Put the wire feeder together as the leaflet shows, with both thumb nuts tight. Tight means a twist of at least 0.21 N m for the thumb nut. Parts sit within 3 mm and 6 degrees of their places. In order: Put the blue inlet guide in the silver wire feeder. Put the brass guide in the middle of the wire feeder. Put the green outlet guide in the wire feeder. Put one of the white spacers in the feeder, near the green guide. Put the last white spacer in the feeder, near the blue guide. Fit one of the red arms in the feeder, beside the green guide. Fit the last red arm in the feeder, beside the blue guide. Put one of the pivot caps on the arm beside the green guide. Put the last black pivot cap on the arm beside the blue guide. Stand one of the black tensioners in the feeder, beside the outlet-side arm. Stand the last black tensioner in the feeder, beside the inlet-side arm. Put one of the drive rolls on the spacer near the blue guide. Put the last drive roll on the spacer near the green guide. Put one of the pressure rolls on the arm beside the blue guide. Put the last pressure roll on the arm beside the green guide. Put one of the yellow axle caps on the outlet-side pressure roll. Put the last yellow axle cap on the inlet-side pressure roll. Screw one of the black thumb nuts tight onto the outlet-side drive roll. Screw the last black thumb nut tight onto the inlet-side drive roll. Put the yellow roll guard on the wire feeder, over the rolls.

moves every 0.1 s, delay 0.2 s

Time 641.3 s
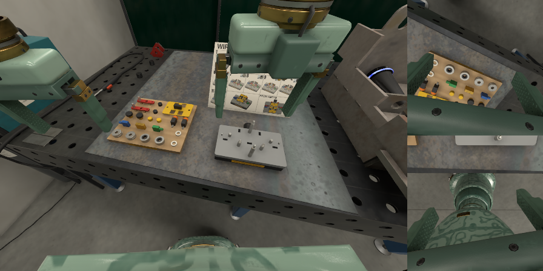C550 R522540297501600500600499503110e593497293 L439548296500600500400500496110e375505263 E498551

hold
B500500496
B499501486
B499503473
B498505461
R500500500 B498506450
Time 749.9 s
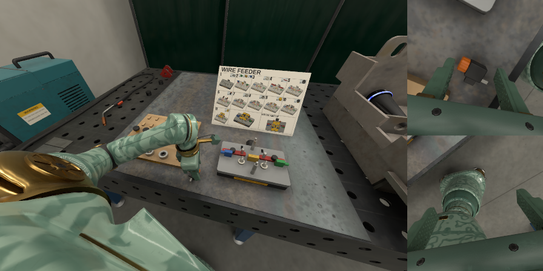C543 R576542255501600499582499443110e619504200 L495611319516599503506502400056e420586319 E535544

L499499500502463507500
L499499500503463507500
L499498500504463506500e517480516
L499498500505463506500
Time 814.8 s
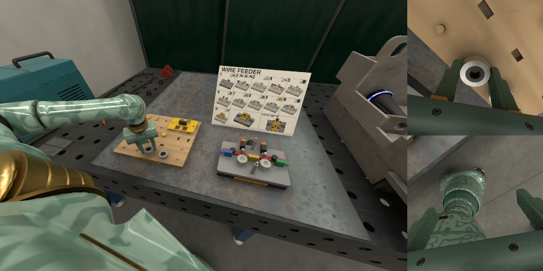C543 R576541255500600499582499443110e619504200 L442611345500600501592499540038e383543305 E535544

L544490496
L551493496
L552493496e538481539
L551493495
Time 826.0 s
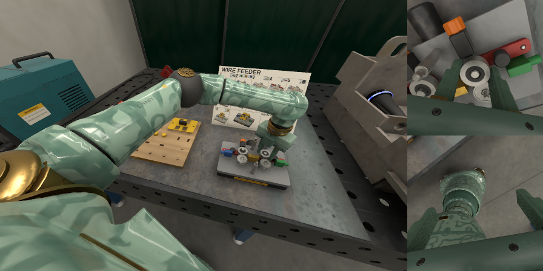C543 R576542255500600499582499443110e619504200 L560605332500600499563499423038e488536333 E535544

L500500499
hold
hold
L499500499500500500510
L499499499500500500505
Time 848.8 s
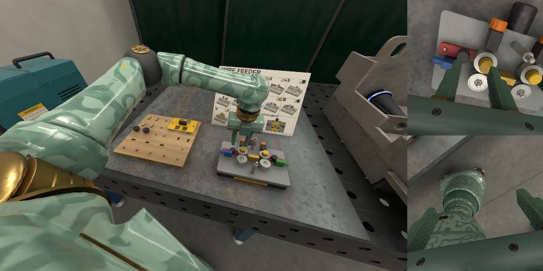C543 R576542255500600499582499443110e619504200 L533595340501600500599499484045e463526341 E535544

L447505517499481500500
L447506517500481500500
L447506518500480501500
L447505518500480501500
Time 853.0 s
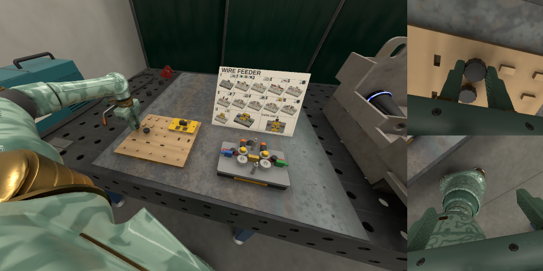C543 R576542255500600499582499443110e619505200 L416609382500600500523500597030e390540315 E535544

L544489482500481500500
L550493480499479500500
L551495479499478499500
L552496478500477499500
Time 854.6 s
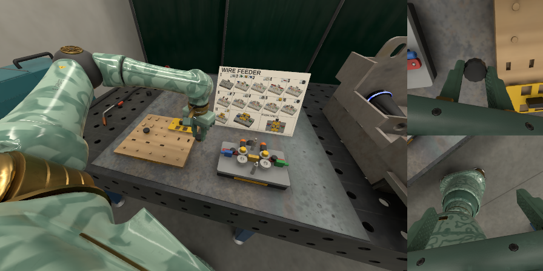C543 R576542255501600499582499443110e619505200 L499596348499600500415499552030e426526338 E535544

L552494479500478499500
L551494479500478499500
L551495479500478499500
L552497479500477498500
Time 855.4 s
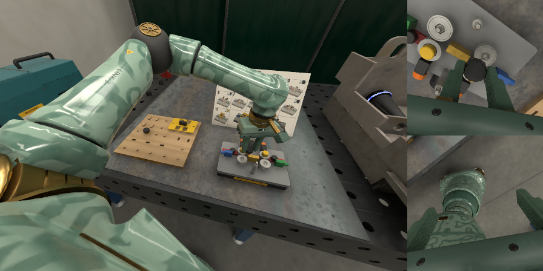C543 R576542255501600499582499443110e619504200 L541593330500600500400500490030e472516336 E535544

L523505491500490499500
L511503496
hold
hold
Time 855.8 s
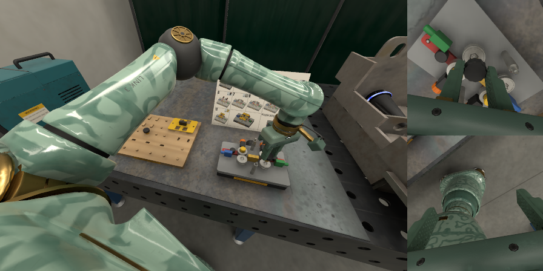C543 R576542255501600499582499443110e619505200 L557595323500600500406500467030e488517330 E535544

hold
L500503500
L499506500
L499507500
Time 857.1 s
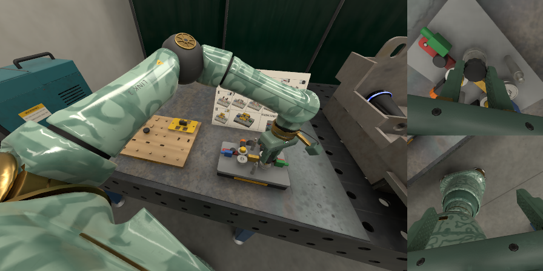C543 R576542255500600499582499443110e619505200 L557599323500600500406500467030e489519330 E535544

L499502499500558500500
L499502500500559500500
L499502500500559500500
L499502500500558500500
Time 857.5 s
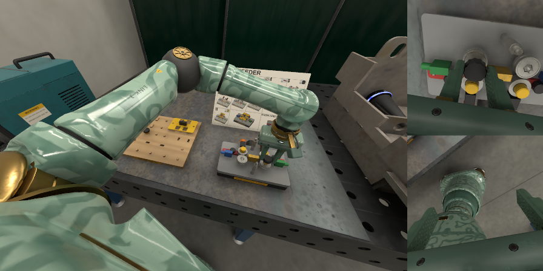C543 R576542255500600499582499443110e619505200 L557598323501600500410500544030e487527333 E535544

L499502500500559501500
L499502500500559501500
L499502500500558501500
L499502500500558500500
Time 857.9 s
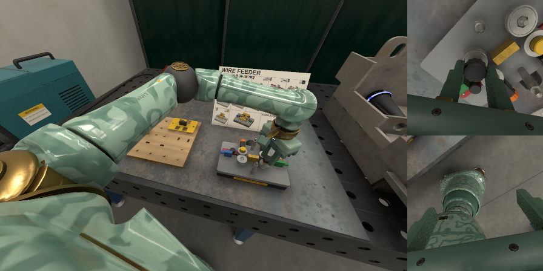C543 R576542255500600499582499443110e619505200 L557598323501600500467500594030e485534334 E535544

L499502500500559500500
L499502501500559500500
L499502501500559500500
L499502501501559500500
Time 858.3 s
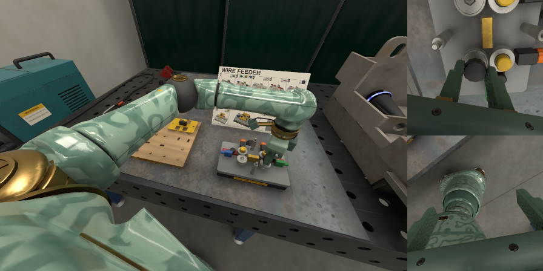C543 R576542255500600499582499443110e619505200 L557599323501600500561500579030e485542334 E535544

L499502501501558500500
L500502501500558500500
L500502501500559500500
L500502501501559500500
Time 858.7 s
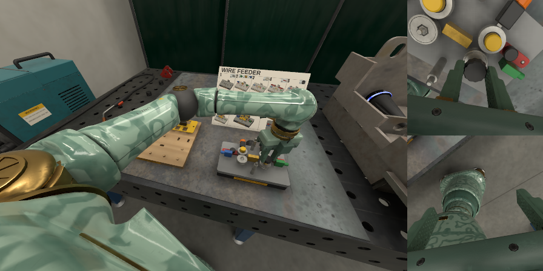C543 R576542255500600499582499443110e619505200 L557599323501600499600499502030e485548334 E535544

L500502501501559500500
L500502501500558500500
L500502501500558500500
L500502501500559500500
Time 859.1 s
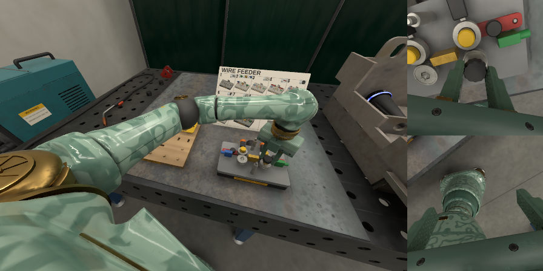C543 R576542255500600499582499443110e619505200 L557599323500600500565499424030e486554332 E535544

L500502501500559500500
L500502500500559500500
L500502500500554500500
L500502500500534500500
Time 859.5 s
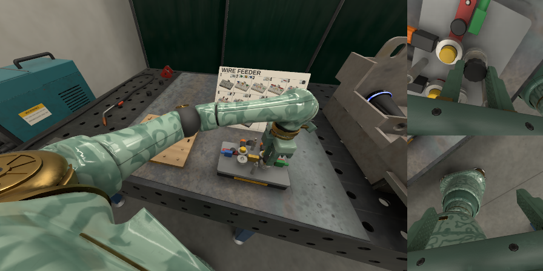C543 R576542255500600499582499443110e619505200 L557599323500600499482499402030e487560330 E535544

hold
hold
L500502500500501500500
hold
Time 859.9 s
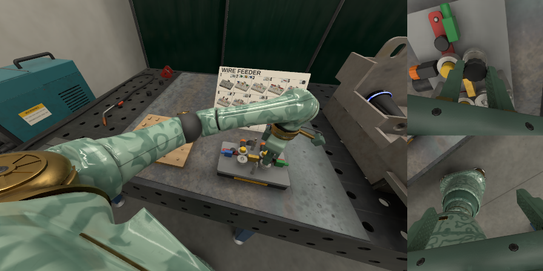C543 R576542255500600499582499443110e619505200 L557599323500600500436500423030e488563328 E535544

hold
L500501501500500500510
L500501501500496500500
L500500500500476500500e498497501
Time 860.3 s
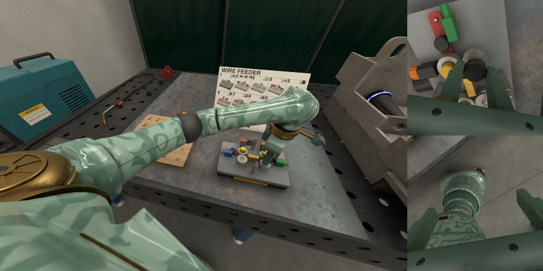C543 R576542255500600499582499443110e619505200 L557599323500600500435500424030e488563328 E535544

L499498499500454500500
L499498499501444499500
L500500500501442499500
L500500500500442500500
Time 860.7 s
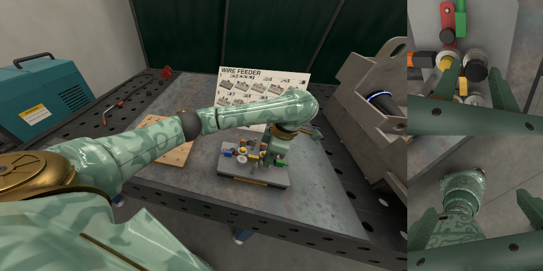C543 R576543255500600499582499443110e619505200 L557599323500600499467499406040e487562329 E535544

L499499500499442500500e498487505
L499499500500442499500
L500499499500443500500
L500499499500443500500
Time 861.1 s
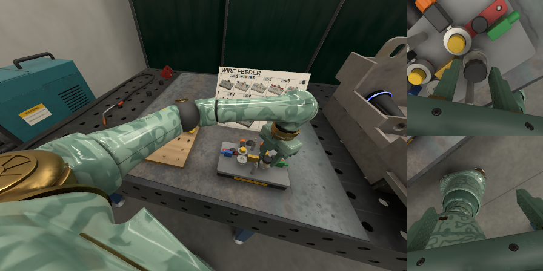C543 R576543255500600499582499443110e619505200 L557599323500600500552500415040e486555332 E535544

L500499500500442500500
L499499500500442500500
L499499500500442500500
L500499499500442499500
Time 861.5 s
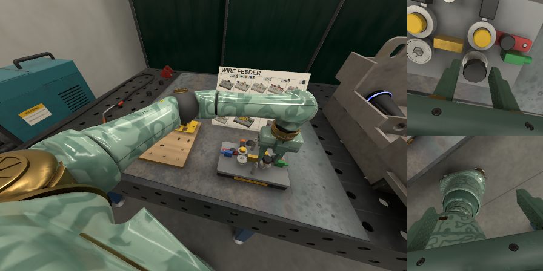C543 R576542255500600499582499443110e619505200 L557599323500600500599500487040e485548333 E535544

L500499499500443499500
L499499500500443500500
L499499500500442500500
L500499499499442500500
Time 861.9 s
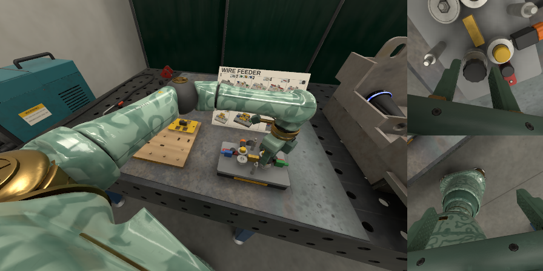C543 R576542255500600499582499443110e619505200 L557599323501600500573499568040e485541334 E535544

L500499499499443500500
L500499500500443500500
L500500500500442500500
L500500499500442500500
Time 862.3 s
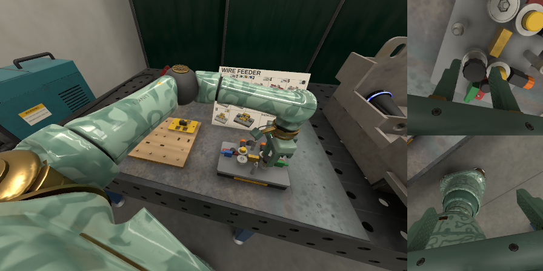C543 R576542255500600499582499443110e619505200 L557599323500600500504500600040e486534334 E535544

L499499499500442500500
L499499499500442500500
L500499500500443500500
L500499500500443500500
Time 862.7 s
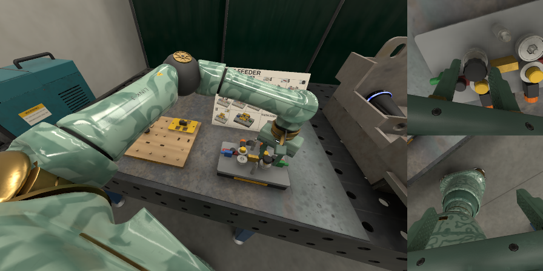C543 R576542255500600499582499443110e619505200 L557599323500600500418500558040e487527332 E535544

L500499499500446499494
L500499499500467499500
L499499500500489500494
hold
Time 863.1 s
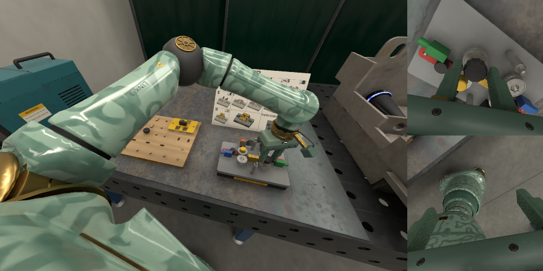C543 R576542255500600499582499443110e619505200 L557599323500600500403500476034e489520330 E535544

L500499500500501500494
hold
L500499500500504500500
L499499500500525500500
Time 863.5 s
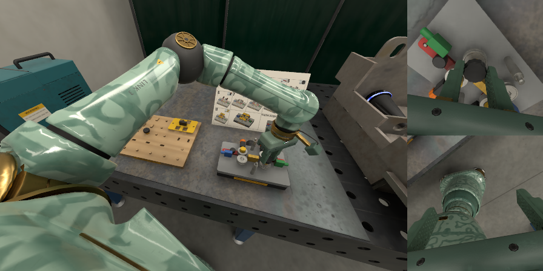C543 R576542255500600499582499443110e619505200 L557599323501600500406500466030e489519330 E535544

L499499500500547500500
L500499501500556500500
L500499501500557500500
L500499501500557500500
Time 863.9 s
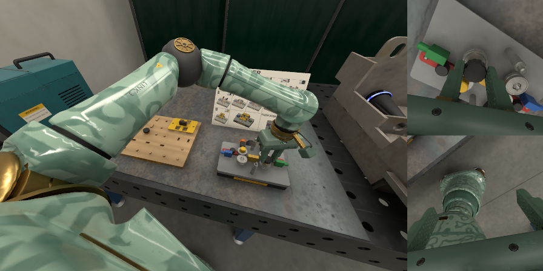C543 R576542255500600499582499443110e619505200 L557599323500600500400500503030e488522331 E535544

L500499501500558500500
L500499501500558500500
L500500500500557500500
L500500500500558500500
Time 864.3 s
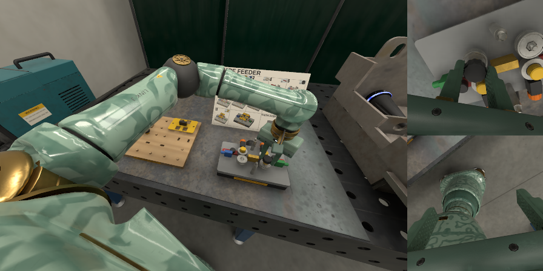C543 R576542255500600499582499443110e619505200 L557599323500600499430501572030e486530333 E535544

L500500500500558500500
L500500500500558500500
L500500500500558500500
L500500500500558500500
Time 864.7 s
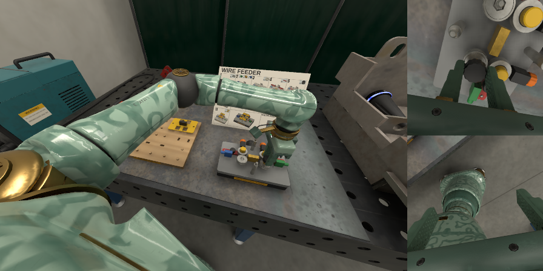C543 R576542255500600499582499443110e619505200 L557599323500600500522500597030e485538334 E535544

L500500500500558500500
L500500500500558500500
L500500500500557500500
L500500500500557500500
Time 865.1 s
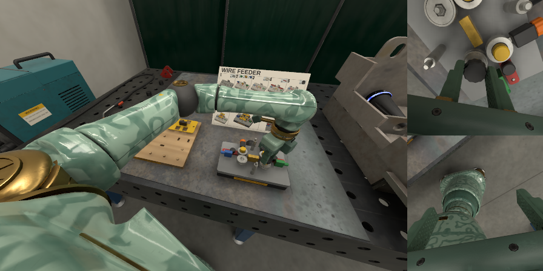C543 R576542255500600499582499443110e619505200 L557599323500600500590500544030e485545334 E535544

L500500500500558500500
L499500500500558500500
L499500500500558501500
L499500500500558501500
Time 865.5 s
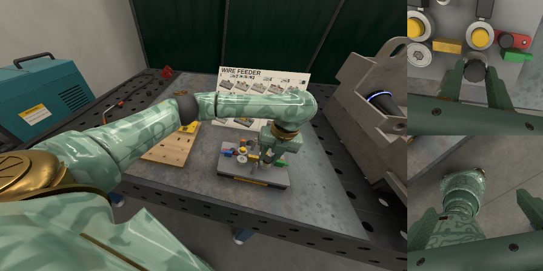C543 R576542255500600499582499443110e619505200 L557599323501600500591499459030e485551333 E535544

L499500500500558500500
L499500500500558500500
L499500500500558500500
L499500500500558500500
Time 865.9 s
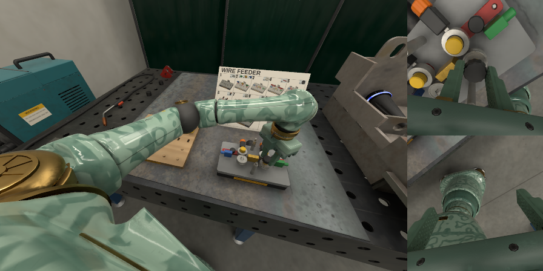C543 R576542255500600499582499443110e619505200 L557599323500600500525500403030e486557331 E535544

L499500501500554500500e504515492
L499500501500533500500
L499500501500511500500
hold
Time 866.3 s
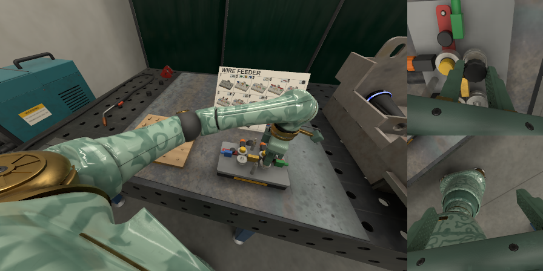C543 R576543255500600499582499443110e619505200 L557599323500600499443500418030e487564328 E535544

hold
L499500501500499500510
hold
hold
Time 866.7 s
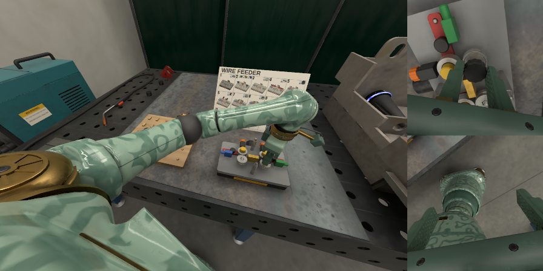C543 R576543255500600499582499443110e619505200 L557599323501600499435500424030e487565328 E535544

hold
L500499499500487500500
L500499499500463500500
L499500500500447500500
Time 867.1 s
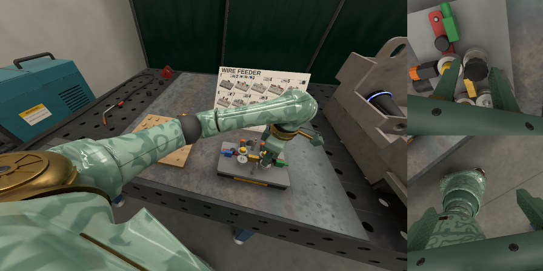C543 R576543255500600499582499443110e619505200 L557599323501600499437500422040e487565328 E535544

L500499499500443500500
L500499499500442500500e498487505
L500499500500442500500
L499499500500443500500
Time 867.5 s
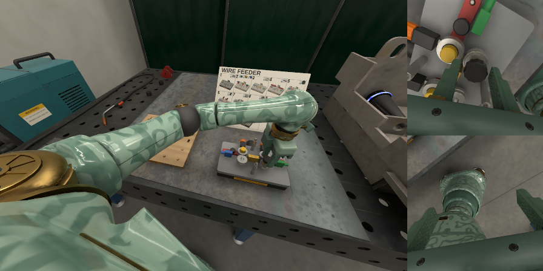C543 R576543255500600499582499443110e619505200 L557599323500600500510500401040e486559330 E535544

L499499500500442500500
L500499499500442499500
L500499499500442500500
L499499500500443500500
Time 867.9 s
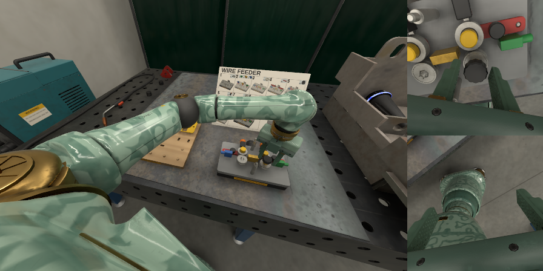C543 R576543255500600499582499443110e619505200 L557600323500600500584500446040e486553333 E535544

L500499500500443500500
L500499499500442500500
L500499499500442500500
L499499500500442500500
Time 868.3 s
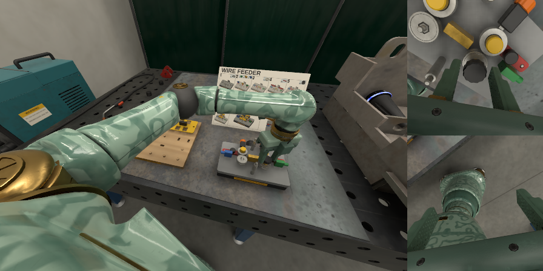C543 R576543255500600499582499443110e619505200 L557599323500600500595500530040e485546334 E535544

L499499500500442500500
L500499499500443500500
L500499499500443500500
L500499500500442500500
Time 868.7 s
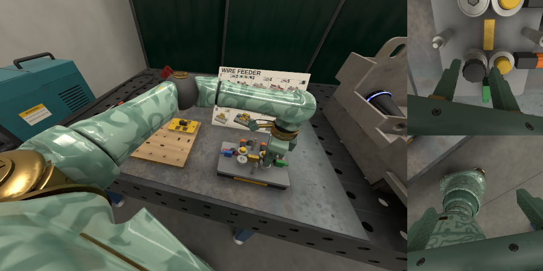C543 R576543255500600499582499443110e619505200 L557599323500600500546500589040e485539334 E535544

L499499500500442499500
L499499500500443499500
L500499499500442500500
L500499499500442500500
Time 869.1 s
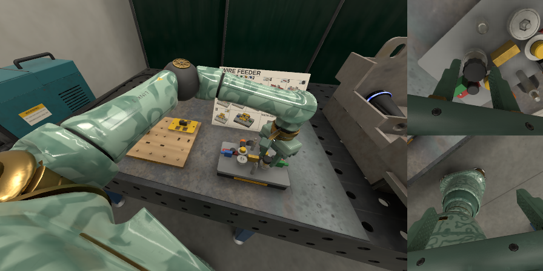C543 R576543255500600499582499443110e619505200 L557599323500600500461500592040e486532333 E535544

L500499499500443500500
L499499500499443500500
L499499500500442499500
L500499499500455500494
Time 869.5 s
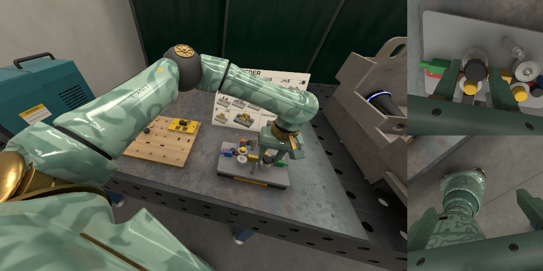C543 R576543255500600499582499443110e619505200 L557599323500600500402500518040e488524331 E535544

L500499499500479500500
hold
L499500500500500500494
hold
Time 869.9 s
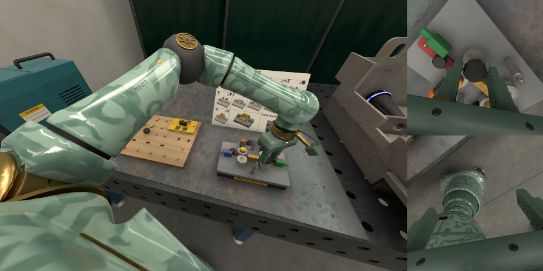C543 R576543255500600499582499443110e619505200 L557599323500600500406500466034e489519329 E535544

L500500500500501500494
hold
hold
L500500500500513500500
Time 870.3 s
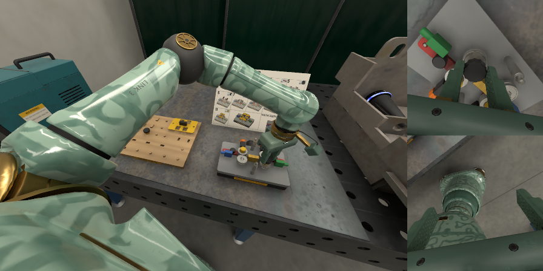C543 R576543255500600499582499443110e619505200 L557599323500600500406500466030e489519330 E535544

L500500500500537500500
L500500500500553500500
L500500500500557500500
L500500500500558500500
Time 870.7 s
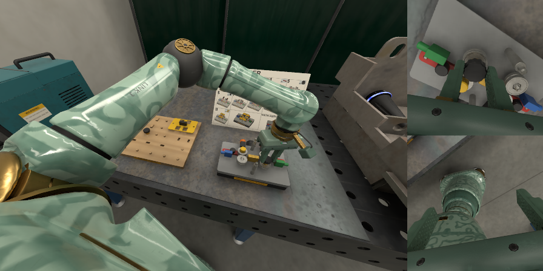C543 R576543255500600499582499443110e619505200 L557599323500600500400500492030e488522331 E535544

L500500500500558500500
L500500500500558500500
L500500500500558500500
L500500500500557500500
